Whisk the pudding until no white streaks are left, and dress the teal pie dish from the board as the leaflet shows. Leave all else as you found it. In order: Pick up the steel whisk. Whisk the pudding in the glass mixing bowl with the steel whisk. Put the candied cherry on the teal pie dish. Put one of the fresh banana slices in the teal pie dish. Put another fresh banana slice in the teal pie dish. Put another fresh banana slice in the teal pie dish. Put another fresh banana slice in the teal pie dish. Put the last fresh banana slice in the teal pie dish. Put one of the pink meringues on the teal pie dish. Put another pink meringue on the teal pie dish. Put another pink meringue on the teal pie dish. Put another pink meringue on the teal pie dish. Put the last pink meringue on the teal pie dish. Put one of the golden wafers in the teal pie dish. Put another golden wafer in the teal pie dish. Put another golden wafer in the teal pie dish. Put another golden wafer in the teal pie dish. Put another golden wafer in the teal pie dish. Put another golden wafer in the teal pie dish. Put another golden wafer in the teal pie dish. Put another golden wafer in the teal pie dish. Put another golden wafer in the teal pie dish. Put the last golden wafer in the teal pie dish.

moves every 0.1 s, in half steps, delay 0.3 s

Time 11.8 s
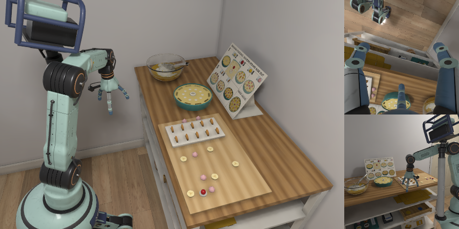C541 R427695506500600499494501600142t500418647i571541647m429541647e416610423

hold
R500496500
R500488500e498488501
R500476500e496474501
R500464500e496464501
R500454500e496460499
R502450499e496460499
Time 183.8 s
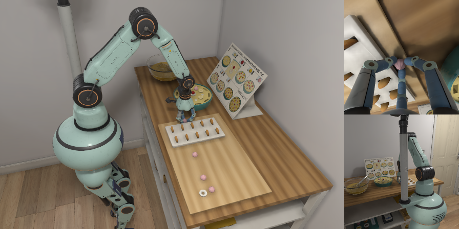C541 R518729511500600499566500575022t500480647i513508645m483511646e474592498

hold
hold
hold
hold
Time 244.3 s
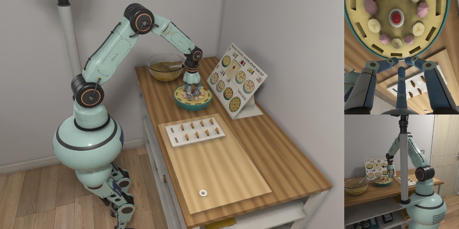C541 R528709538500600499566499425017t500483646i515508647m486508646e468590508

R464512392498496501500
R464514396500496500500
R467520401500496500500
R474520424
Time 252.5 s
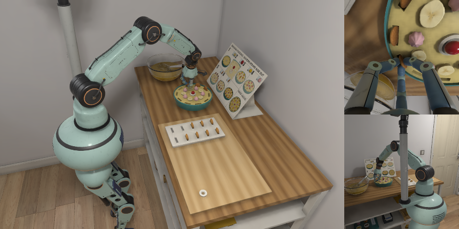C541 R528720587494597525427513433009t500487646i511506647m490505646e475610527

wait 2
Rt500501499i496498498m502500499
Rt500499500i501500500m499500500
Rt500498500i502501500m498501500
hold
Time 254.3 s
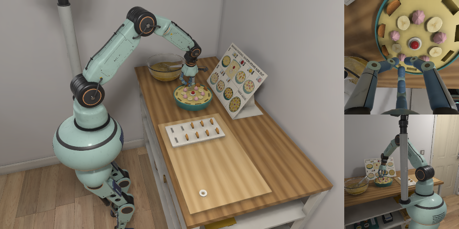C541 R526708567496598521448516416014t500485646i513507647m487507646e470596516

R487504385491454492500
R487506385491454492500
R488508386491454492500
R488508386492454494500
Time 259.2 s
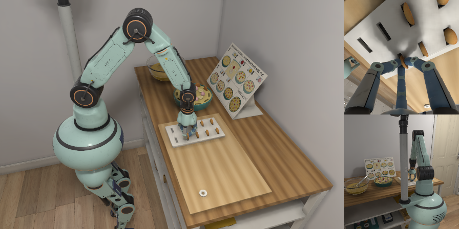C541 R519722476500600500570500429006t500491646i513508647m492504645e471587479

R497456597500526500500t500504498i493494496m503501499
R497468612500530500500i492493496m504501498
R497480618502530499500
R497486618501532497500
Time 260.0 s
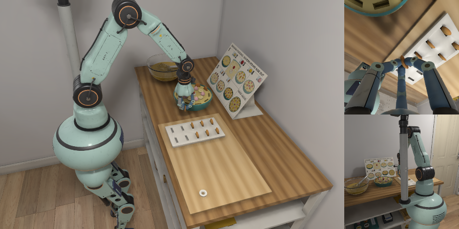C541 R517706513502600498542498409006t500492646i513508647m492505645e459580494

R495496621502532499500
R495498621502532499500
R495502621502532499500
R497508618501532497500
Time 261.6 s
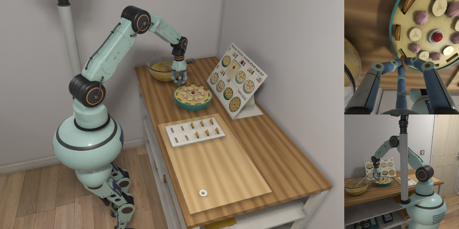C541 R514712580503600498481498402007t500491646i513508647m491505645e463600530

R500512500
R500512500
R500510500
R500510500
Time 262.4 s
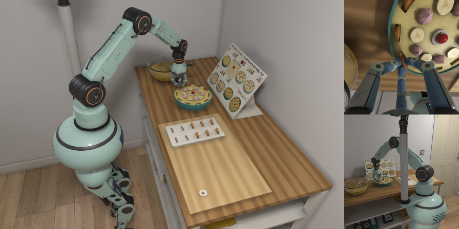C541 R514716580503600498481498402007t500491646i513508647m491505645e464602531

R500512500
R500512500
R500510500
R500510500
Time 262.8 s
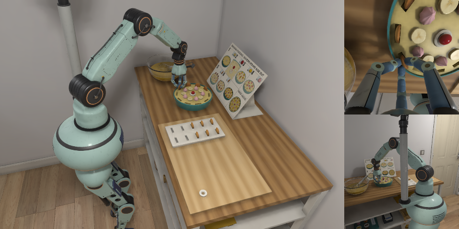C541 R514719580503600498481498402007t500491646i513508647m491505645e465603532

R500512500
R500498500t500504498i493494496
hold
Ri492494496
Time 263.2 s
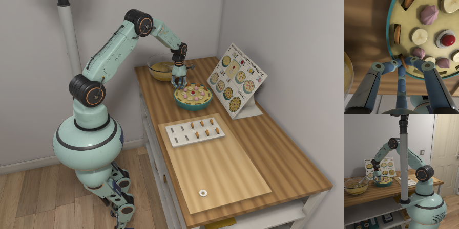C541 R514721580503600498481498402006t500492646i513508647m492505645e465604532

hold
hold
hold
Rt500502499i495496498
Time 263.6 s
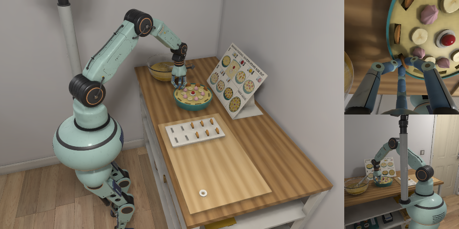C541 R514720580503600498481498402006t500492646i513508647m491505645e465604532

Rt500501500i499499500m501500500
Rt500498500i501501500m498501500
Rt500496500i503502499m496502500
Rt500496500i503502499
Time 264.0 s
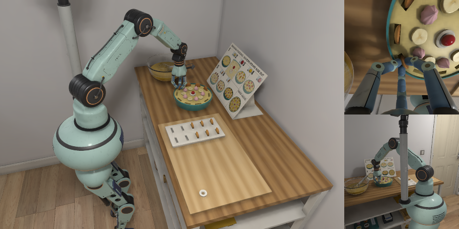C541 R514720580503600498481498402007t500492646i513508647m491505645e465604532

Rm497502500
Rt500497500i500499500
Rt500497500i498499500m498501500
R499498503t500496501m498501501
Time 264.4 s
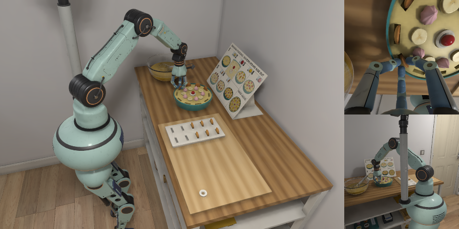C541 R514720580503600498481498402013t500489646i516510647m489506645e465604532

R499492503m498501501
R499480498500498500500
R501466489500496500500t500497500i500499500m501499500
R504458472500492500500t500498500m500500501
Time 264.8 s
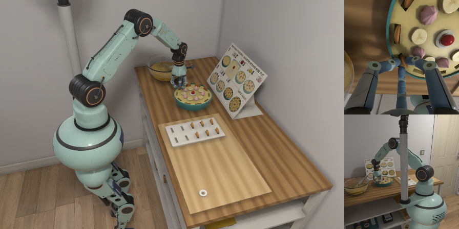C541 R514720580503600498481498402014t500488645i515510647m487508645e465604532

R509458447500484500500
R511466421501474502500
R512478402499468503500
R514490391498466501500m499500500
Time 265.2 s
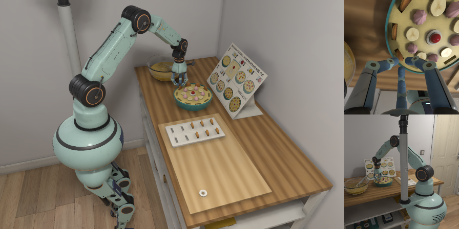C541 R514712576503600498487499401017t500484646i515509647m487508646e463599529

R516498388498464501500
R516502388499464503500
R514504389499464503500
R515506386498464501500
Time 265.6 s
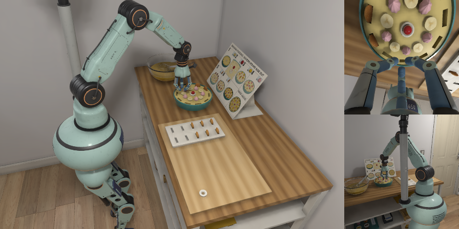C541 R518708554503600499511499401017t500484646i515509647m486508646e463590517

R516508388498464501500
R514512391499464503500
R514514391500464500500
R514518391498464501500
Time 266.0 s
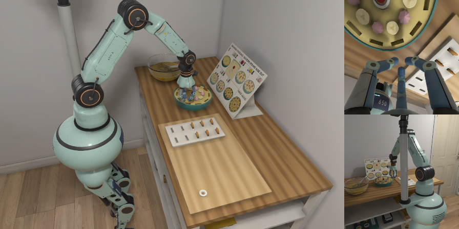C541 R521709530502600500538499407017t500484646i515509647m486508646e464586505

R515520399498466501500
R511522415498472501500
R508518439498480501500
R504512465500488500500
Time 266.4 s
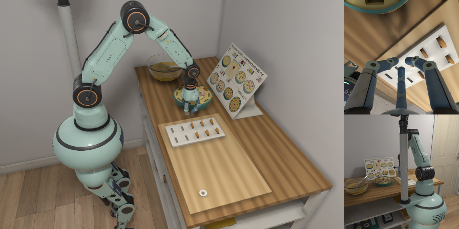C541 R525713506501600500561500421017t500484646i515509647m486508646e467585494

R502506487
hold
hold
R502508508t500496500i503502500m497502500
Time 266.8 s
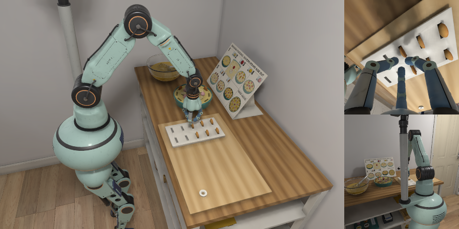C541 R526716494500600501571500430017t500484646i515509647m486508646e470587488

R504520513498500501500t500494500i504502500m495503500
R504532513i504502500
R503538510t500498500
R502532506
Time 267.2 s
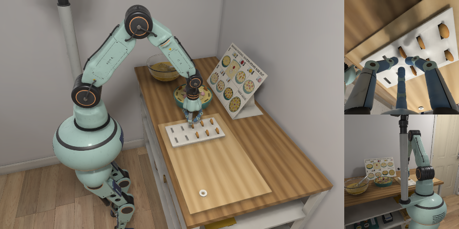C541 R527717495500600500571500430021t500481646i516509647m484509646e471587488

R501520502
hold
hold
hold
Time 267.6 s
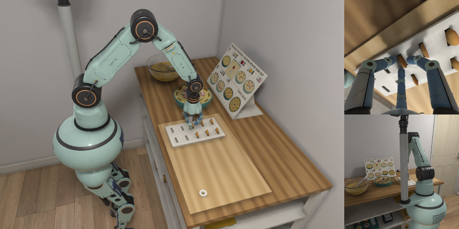C541 R527724497500600500571500430028t500478646i519511647m481511646e475592490

R499500498500502500500t500505500i496497500m504498500
hold
Rt500505500i496497500m504498500
Rt500505500i495498500m504498500
Rt500504500i495498500m504498500
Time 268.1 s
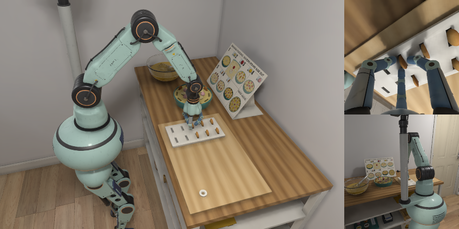C541 R527725497500600500571500429026t500479646i518511647m481510646e476592490

Rt500505500i495498500m504498500
Rt500505500i495497500m504498500
Rt500499500i500499499m504498500
Rt500502498i496497497m503499498
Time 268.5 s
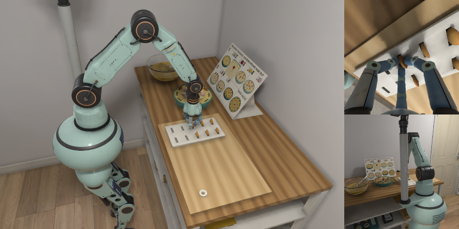C541 R527725497500600500571500429014t500486646i513508647m486508646e476592490

Rt500506497i491495495m506497496
hold
hold
Rt500504498i493494496
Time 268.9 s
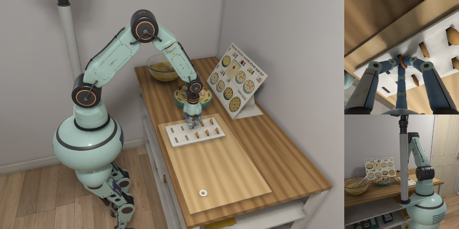C541 R527725497500600500571500429011t500487647i512507647m489506647e476592490

Rm505500498
hold
hold
R500492500
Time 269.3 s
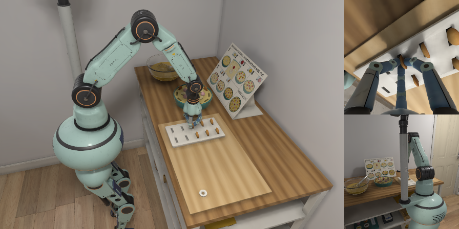C541 R527725497500600500571500429008t500489646i511507647m489505645e476592490

R501482502
R498468507
R496456514500502500500
R490448536500506500500
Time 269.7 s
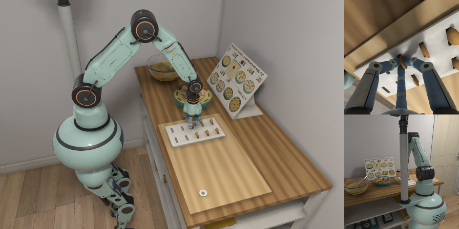C541 R527724497500600500571500429008t500489646i511507647m490505645e475592490

R485448561500508500500i493493496m504501499
R477454582500512500500
R474464598500514500500
R472474607501514497500
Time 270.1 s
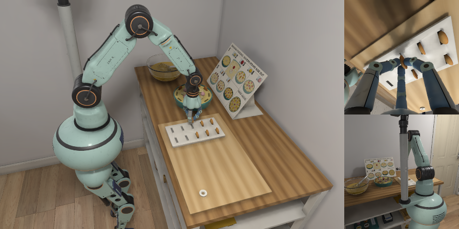C541 R526715501500600500569500428008t500489646i511507647m490505645e470587491

R472482607501514497500
R471486609502516499500
R471492609502516499500
R471500609502516499500
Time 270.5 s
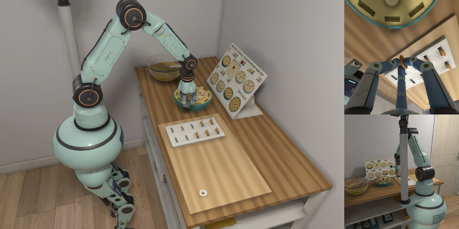C541 R520707521502600499562498421008t500489646i511507647m490505645e462583499

R470508608502514499500
R472520599502514499500i492493495m504501499
R477528587502512499500
R484528564502508499500
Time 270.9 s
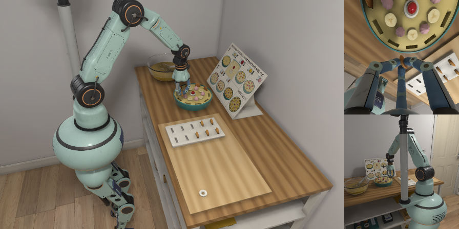C541 R514705545503600499552498414008t500489646i511507647m490505645e459584509

R490522536502504499500
R496512514502502499500
R499502504
Rm503502499
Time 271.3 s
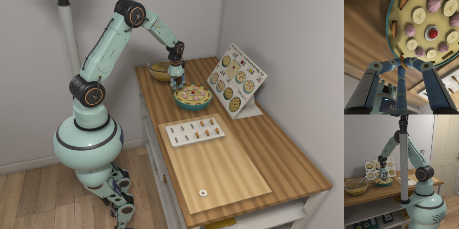C541 R508710564503600499544497410008t500489646i511507647m490506646e459589520

hold
hold
R500506500
R500510500
R500512500
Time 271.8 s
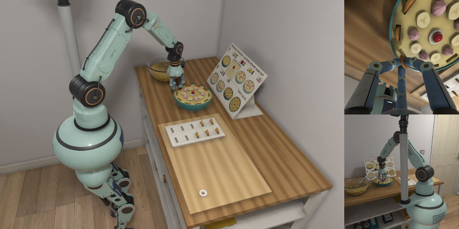C541 R508712566504600500543498410008t500489646i511507647m490506646e459590521

R502512499
R502512499
R500510500
R500510500
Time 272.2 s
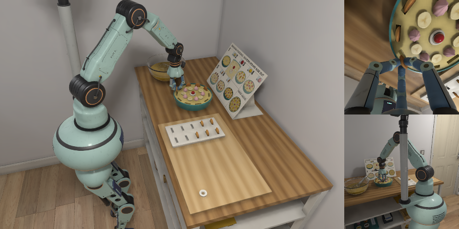C541 R508713566504600500543498410008t500489646i511507647m490506646e460591522

R500510500
R500512500
R500512500
R500512500
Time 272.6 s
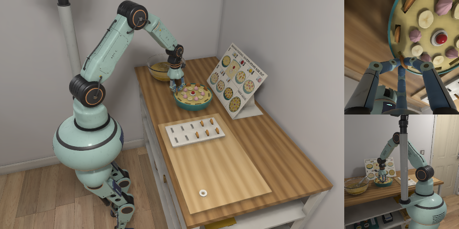C541 R508716566504600500543498410008t500489646i511507647m490506646e461592523

R500510500
R500510500
R500512500
R500512500
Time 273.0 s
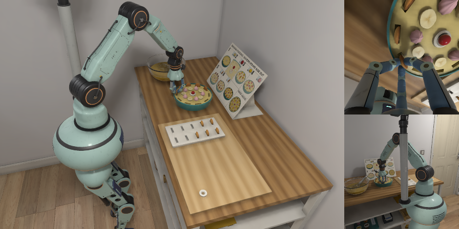C541 R508718566504600500543498410008t500489646i511507647m490506646e462594523

R500500500
Ri491493494m502501500
R498498501
hold
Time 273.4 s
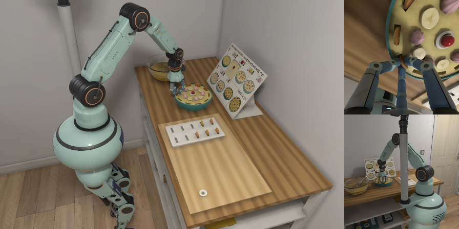C541 R508721566504600500543498410008t500489646i512507647m491506645e463595524

hold
hold
Rt501503499i492494496
Rt500501500i497497499m501500500
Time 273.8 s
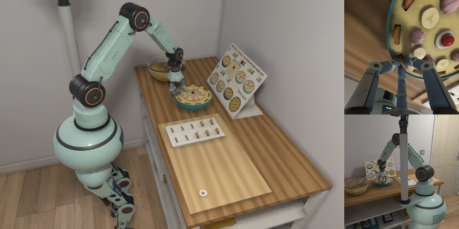C541 R508720566504600500543498410008t500489646i512507647m490506646e462595524

Rt500499500i501500500m499500500
Rt500497500i502501500m497502500
Rt500495500i504502499m495503500
hold
Rt500496501
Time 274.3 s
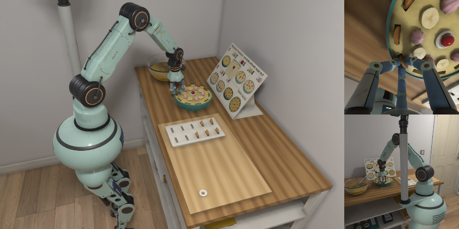C541 R508720566504600500543498410009t500489646i513508648m490506646e462595524

Rt500496501
Rt500495501m497501501
R498494501
R498486501t500495502
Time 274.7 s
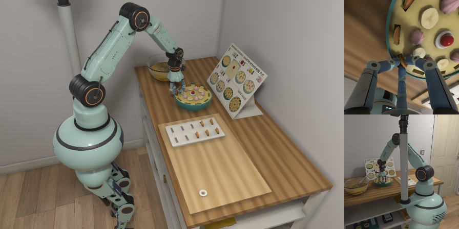C541 R508720566504600500543498410016t500487645i516509647m487508645e462595524

R501472491m499500501
R504458480i499500500
R511456455501496502500
R519464427501492502500
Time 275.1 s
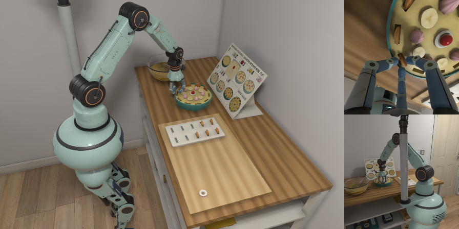C541 R508719566504600500543498410020t500482646i517510647m485509646e462594523

R525476404498490501500
R527488391498488501500m499500500
R528498387499488503500
R528504387499488503500
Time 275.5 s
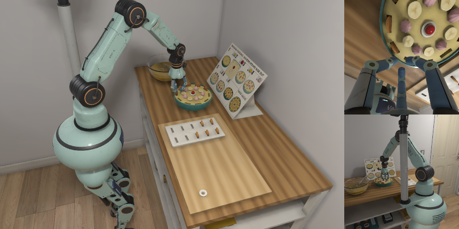C541 R510710556503600500546499411021t500481647i516510647m485509646e460587515

R527508385498488501500
R527508385498488501500
R527508385498488501500
R528510387498488501500
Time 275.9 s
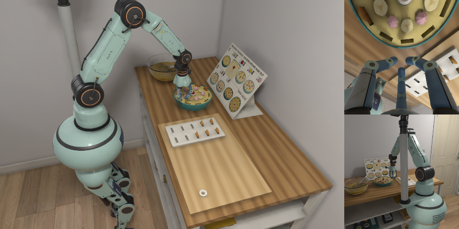C541 R517709532502600501554499416021t500481647i516510647m484509646e461584504

R527512385498486501500
R527512385498486501500
R525516392499488503500
R525520398498490501500
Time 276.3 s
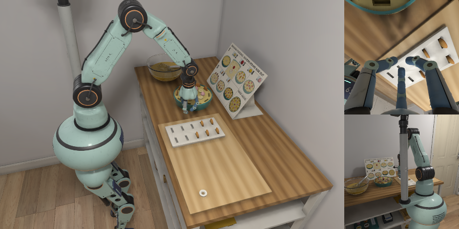C541 R523711506501600501562500421021t500481647i516510647m484509646e465584493

R519518421498492501500
R514514450
R505508475498498501500
R502502493
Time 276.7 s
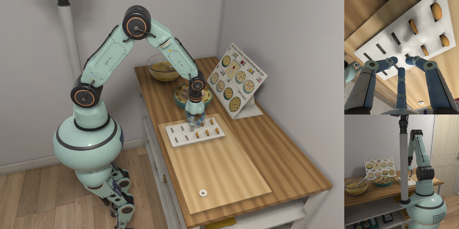C541 R529714482500600501569501427021t500481647i516510647m484509646e471587482

hold
hold
R502510508499500498500t500497500i503501500m497502500
R505520515
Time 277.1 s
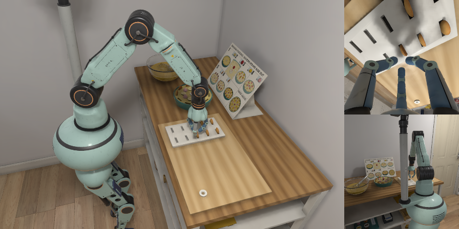C541 R531716475499600501570501429021t500481647i516510647m484509646e473589478

R505532517i503501500
R506538513t500499500
R504530507
R501520502
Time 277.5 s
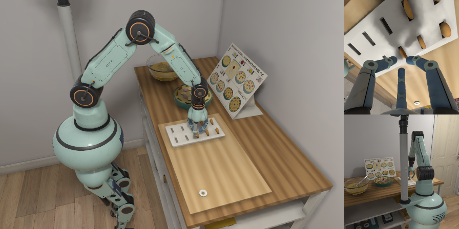C541 R531718477500600500571500429025t500479647i518510647m482510646e474590479

hold
hold
hold
R500500500500498500500t500505500i496498500m504498500
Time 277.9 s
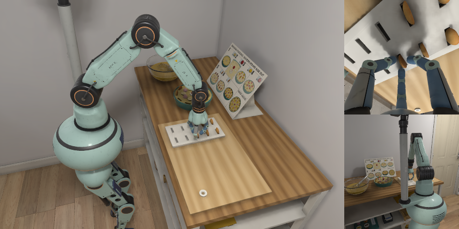C541 R532725479500600500570500429028t500478647i519511647m481511647e478594480

hold
Rt500505500i495498500m504498500
Rt500505500i495497500m504498500
Rt500505500i495497500m504498500
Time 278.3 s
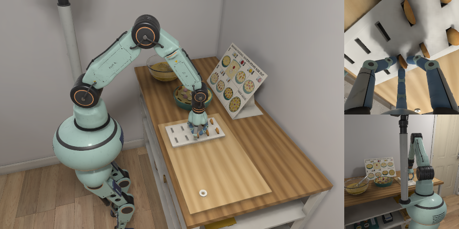C541 R532725479500600500571500430024t500481647i518510647m482510647e478594480

Rt500505500i495497500m504497500
Rt500505500i495497500m504497500
Rt500501499i498499499m501500499
Rt500504497i494496496m505498497
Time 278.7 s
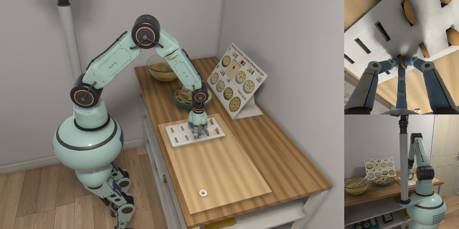C541 R532725479500600500571500430013t500487647i512507647m487508647e478594480

Rt500506497i492495495m507497496
Rt500506497
hold
Ri493494496m505500499
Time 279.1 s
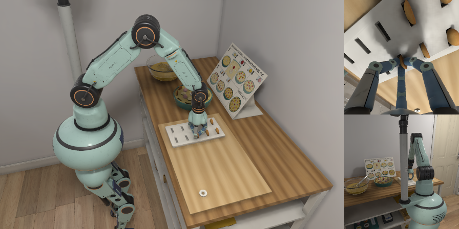C541 R532725479500600500571500430010t500488646i511507647m488506646e478594480

Rt500504498
Rm505501498
hold
hold
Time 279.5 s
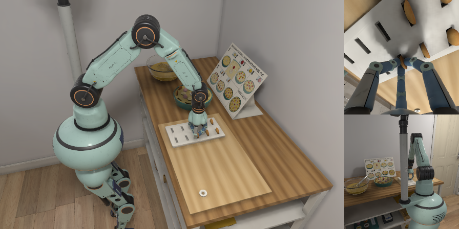C541 R532725479500600500571500430008t500489646i511507647m490505646e478594480

R500492500
R499484503
R496468508i493493495
R495454516500498500500
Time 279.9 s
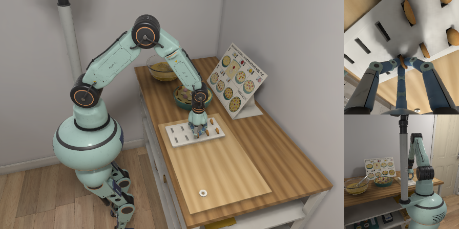C541 R532725479500600500571500430008t500489646i511507647m490505645e478594480

R490446541500494500500
R485446565500492500500m504502499
R477454587500490500500
R472466601500490500500
